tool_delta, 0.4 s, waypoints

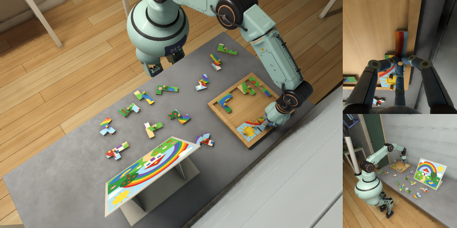R 409 895 371, -1 100 0, 13 0 -99, 7, tips 0 -11 146, 11 7 146, -9 6 147. Base. Camera 932, -2 91 42, 100 2 0

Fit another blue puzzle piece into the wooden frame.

R496502500500500500493t501506497i492497496m506497497 B500500500
